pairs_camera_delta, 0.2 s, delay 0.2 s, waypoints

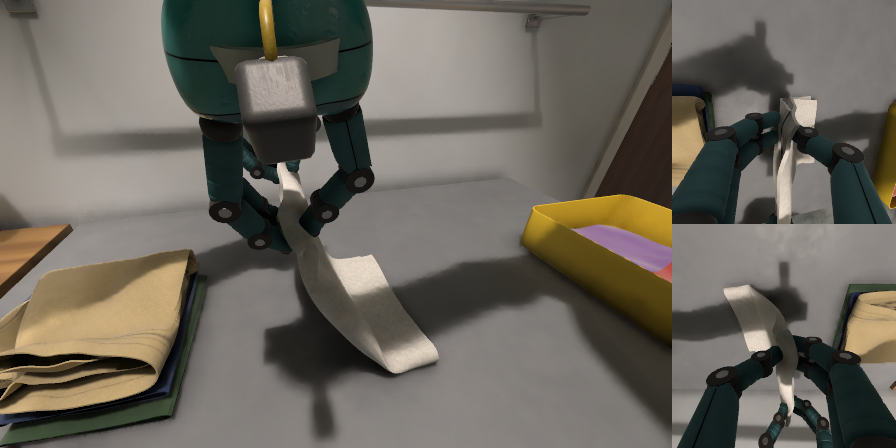R -28 -1 210, -1 68 73, -97 16 -16, 2, tips 0 -9 144, 12 10 146, -12 10 146. L -63 -70 328, 18 73 66, 95 -29 7, 4, tips 0 10 143, 12 -11 145, -12 -11 146. Base. Head -14 30. Camera 1060, 0 -87 -50

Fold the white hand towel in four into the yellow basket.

R: position x=-16 y=-33 z=-31 rotation rx=+4.9 ry=-1.7 rz=+2.0 grip=-2 thumb thumb_x=+0 thumb_y=+8 thumb_z=-3 index index_x=+0 index_y=-9 index_z=-3 middle middle_x=+0 middle_y=-9 middle_z=-3 | L: position x=-16 y=-31 z=-31 rotation rx=+3.4 ry=+0.7 rz=-1.3 grip=-4 thumb thumb_x=+0 thumb_y=-9 thumb_z=-4 index index_x=+0 index_y=+8 index_z=-3 middle middle_x=+0 middle_y=+7 middle_z=-3 | base forward=+0 left=+0 turn_left=+0.0
